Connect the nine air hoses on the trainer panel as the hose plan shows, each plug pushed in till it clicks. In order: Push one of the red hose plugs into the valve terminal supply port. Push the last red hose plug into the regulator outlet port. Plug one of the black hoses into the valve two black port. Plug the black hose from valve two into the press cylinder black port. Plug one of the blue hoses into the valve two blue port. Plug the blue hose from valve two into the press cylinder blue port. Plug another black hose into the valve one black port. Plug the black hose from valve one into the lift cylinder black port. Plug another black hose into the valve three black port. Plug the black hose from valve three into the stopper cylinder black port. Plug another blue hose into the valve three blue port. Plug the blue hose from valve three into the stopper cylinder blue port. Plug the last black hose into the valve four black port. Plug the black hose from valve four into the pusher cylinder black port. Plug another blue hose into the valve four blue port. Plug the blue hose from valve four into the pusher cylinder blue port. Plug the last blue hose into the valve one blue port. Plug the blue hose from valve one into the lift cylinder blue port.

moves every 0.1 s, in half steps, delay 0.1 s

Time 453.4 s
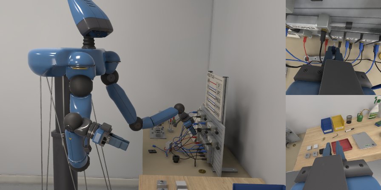C510 R488596515593537493493500400018e428636569 L598652743554581521500526403013e492628710

hold
hold
hold
hold
hold
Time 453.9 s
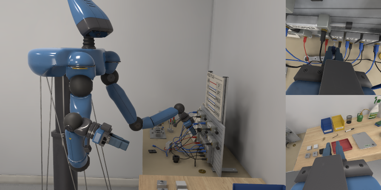C510 R488596515593537493493500400018e428636569 L598652743554581521500526403013e492628710

L502518504
L504540507
L505556511
L508562512501500497500
L516554510
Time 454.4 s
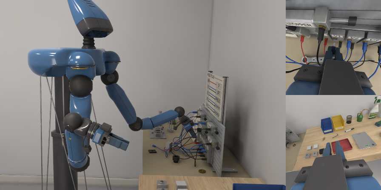C510 R488596515593537493493500400018e428636569 L599659745554581521500526403013e492628710

L521538506
L520518504
L518504500
L515498499
L513498498
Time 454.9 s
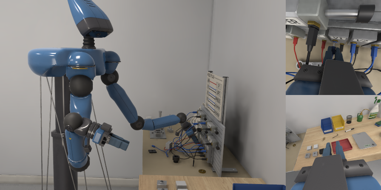C510 R488596515593537493493500400018e428636569 L604668746555581522500526403013e495626711

hold
L507498501
hold
hold
L512498501
L518496500
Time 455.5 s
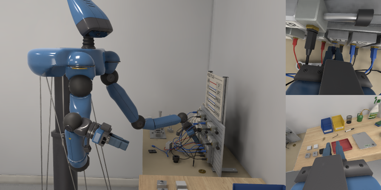C510 R488596515593537493493500400018e428636569 L605668746554581522500526403013e496625711

L520496499
L522496500
L525496501501502497500
L530494501
hold
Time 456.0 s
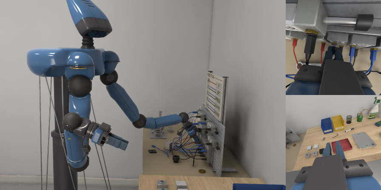C510 R487596515593537493493500400018e428637569 L606668746553582522499526403013e499623712

hold
hold
hold
L514496502
L507496501
L501498502
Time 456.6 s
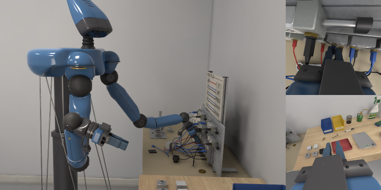C510 R487596515593537493493500400018e428636569 L607668746553582522499526403013e499623712

L496498500
L496498500
hold
hold
hold
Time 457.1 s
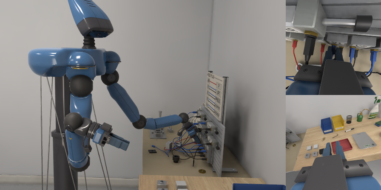C510 R488596515592537493492500400018e428636569 L607668746555581522499526404013e497624712

hold
L497498499
L500498500500500500510
L500498500500500500505
hold
hold
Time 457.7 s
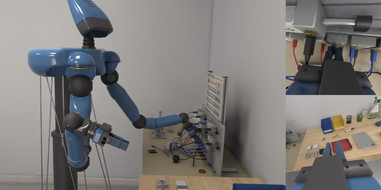C510 R488596515593537493493500400018e428636569 L607668746555581522499527404013e498624712

hold
hold
hold
hold
hold
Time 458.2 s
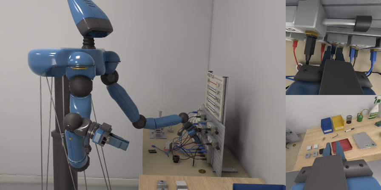C510 R488596515593537493493500400018e428636569 L607668746555581522499527404018e498624712

R506508526501492502505 L496482495
R511516555499482503500 L487460491
R515526582499474503500 L471442485
R520532599500468504500 L455430482
R521534610501464506500 L447418479499500498500
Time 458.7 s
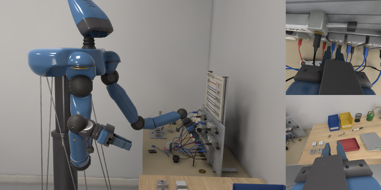C510 R492602532591540510511500401023e429638578 L601656743555581522499527404018e493627710

R520534608500462504500 L445414478498502496500
R520534608498462505500 L443412479499504494500
R520536608498462505500 L442414482498506492500
R521536610498462505500 L435420490494510487500
R519536611498462505500 L427428500489516481500
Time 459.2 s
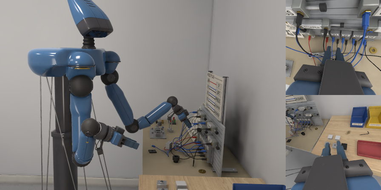C510 R497611559582544537541500409023e427640589 L586635738561577518498525403018e486631708

R516534610498464505500 L423434507487520478500
R515534608496464506500 L419436508486522476500
R517536607494464505500 L418438509483522475500
R518538605494464505500 L418438509481520476500
R517536603495464507500 L418436509481520476500
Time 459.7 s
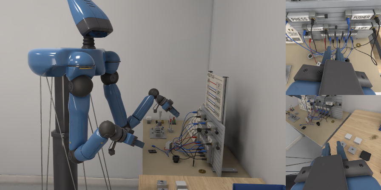C510 R502622592560551562572500431023e419639599 L562615740579561494483513402018e469636712

R517536603495464507500 L418436509481520476500
R518536605494464505500 L416436510480520477500
R518536605493462504500 L419438511481518478500
R517536603492464502500 L436450509485514483500
R516536601491464504500 L454464507489510487500
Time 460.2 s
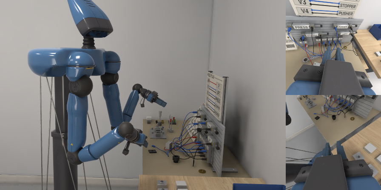C510 R506632621533558575592500460023e420639594 L540599742587541472468502405018e461637717

R518538600490464503500 L477480502492506493500
R520540599490466503500 L494494501
R517542599488466503500
R516542597485466501500
R516542597485468501500
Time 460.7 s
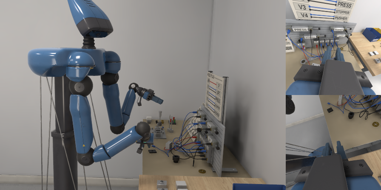C510 R510642646508566575599500489023e432639593 L537596743587537468466500406018e460637718

R518542596487468500500
R519542598486466498500
R519542598485466496500
R518542596485466496500
R520542595485466496500
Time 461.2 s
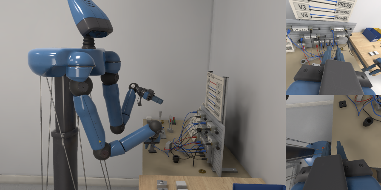C510 R514656675484577562597500525023e455634606 L537596743587537468466500406018e460637718

R522540594487468495500
R520538591488470493500
R516532574490474494500
R512522552493482495500
R509510527496492495500
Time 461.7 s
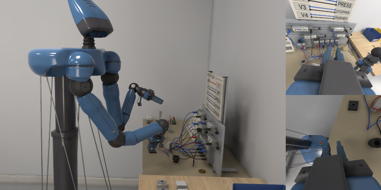C510 R518666697473583548587500549023e469623623 L537596743587537468466500406018e460637718

R504500507499498498500
R500498500
hold
hold
hold
R503500501
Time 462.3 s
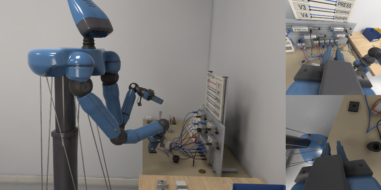C510 R519666698473584547587500550023e470622624 L537596743587537468466500406018e460637718

hold
R502498499
hold
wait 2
B500501500
B499505500
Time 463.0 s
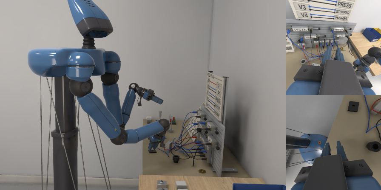C510 R519666698473584547587500550023e470622624 L537596743587537468466500406018e460637718

R500500500 B499512500
B498518500
B497523500
R500502504 B497528500
B497533500
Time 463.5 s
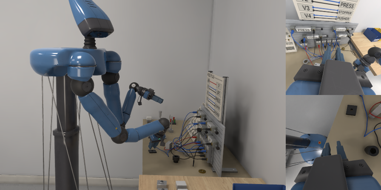C510 R520666705473584548587500550023e471622631 L538596750587537468466500406018e461637725

B496538500
B495541500
B495543500
B495546501
B494547501
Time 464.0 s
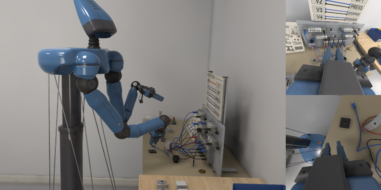C510 R522666726473584547587500550023e473622652 L540596771587537468466500406018e463637746

B494548500
B495548500
B495547500
B495545500
B495542500
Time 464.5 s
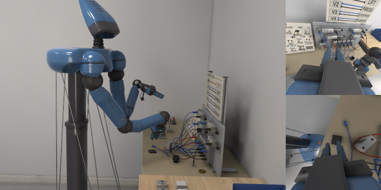C510 R525666756473584547587500550023e476622684 L543596801587537468466500406018e466637778

B495540501
B496536501
B497531500
B497526500
B497521500
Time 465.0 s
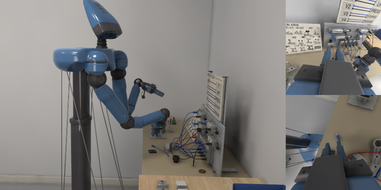C510 R527666775473584547586500550023e478622700 L544596820587537468466500406018e468637794

B498516500
B499510500
hold
hold
hold
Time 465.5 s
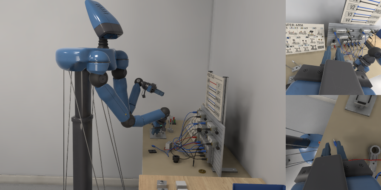C510 R527666782473584547586500550023e478622708 L545596828587537468466500406018e469637802

R501514497
R500532500
R500550500
R501558497
R502550495
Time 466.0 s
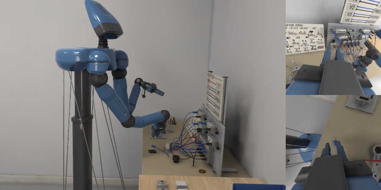C510 R527673782473584547586500550023e478622707 L545596827587537469466500406018e469637802

R502534495
R501518497
hold
hold
hold
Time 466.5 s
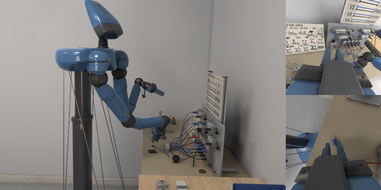C510 R528681781473584547586500550023e479622707 L545596827587537469466500406018e469637802

hold
hold
R498516510500502500500
R494532521500504500500
R495536518
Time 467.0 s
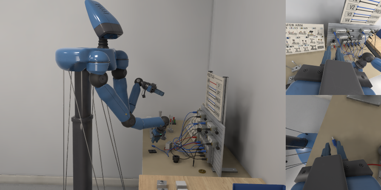C510 R527684782473584547587500549023e479621708 L545596827587537469466500406018e469637802

R497534512500502500500
R498530505
R500524500
R501512497
R499504498
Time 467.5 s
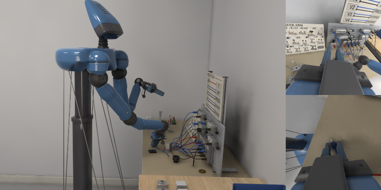C510 R527692785473584548588500548023e481618711 L545596827587537469466500406018e469637802

hold
R498500501500500500476
hold
hold
hold
hold
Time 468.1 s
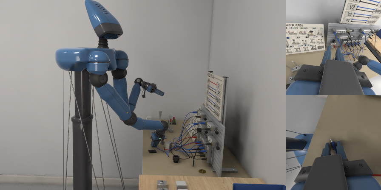C510 R527692785474584548588500548017e481619711 L545596827587537469466500406018e469637802

hold
hold
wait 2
R498478501500502500500
R496452500499504498500
R501428497
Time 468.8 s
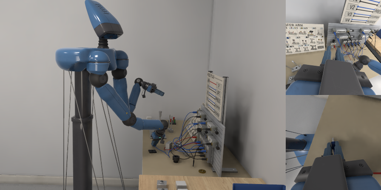C510 R527689785474584548588500547013e480620710 L545596827587537469466500406018e469637802

R506414495501502502500
R513420489502512504500
R514436484504526503500
R515444481503532501500
R516448479503534501500
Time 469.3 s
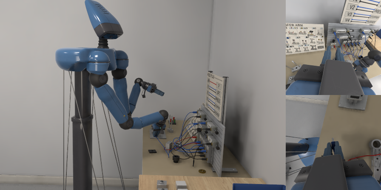C510 R529669782481583552594500534013e476624706 L545596827587537468466500406018e469637802

R518450478503536501500
R518452478503536501500
R520452477503536501500
R520452477503536501500
R519452475503534501500
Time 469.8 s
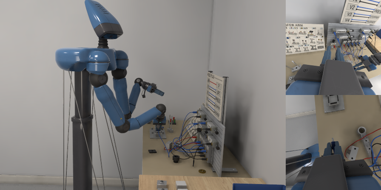C510 R534655775500582558600500500013e471629700 L545596827587537468466500406018e469637802

R519452475502534499500
R522456472502536499500
R524458466501536502500
R527466456502536504500
R532474447504534503500
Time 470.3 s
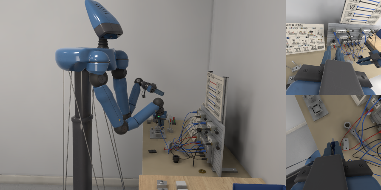C510 R540642767519581556594501467013e468630697 L545596827587537469466500406018e469637802

R535480440504534505500
R540482436504536507500
R539482434504536505500
R537482435504534505500
R539484434504534505500
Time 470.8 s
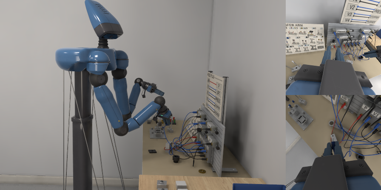C510 R551637750533580551578507437013e469631692 L545596827587537469466500406018e469637802

R539484434504534505500
R539484434506534504500
R539482434506536504500
R538482432506536504500
R538484432505534502500
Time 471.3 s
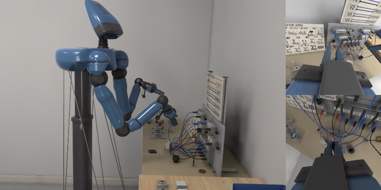C510 R562632732545579542552515416013e472631688 L545596827587537469466500406018e469637802

R538484432507534501500
R538484432507536501500
R538484432507536501500
R539484434507534501500
R547484432505534502500
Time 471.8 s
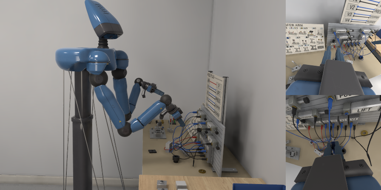C510 R574628711557577529519522404013e476629683 L545596827587537469466500406018e469637802

R557488434505532502500
R575500452504524507500
R586510471503512510500
R573510486502504508500
R552510497501500506500
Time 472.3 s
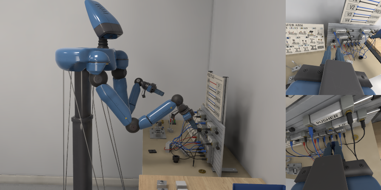C510 R592628700557580521500526403013e488622681 L545596827587537469466500406018e469637802

R525504501
hold
hold
hold
hold
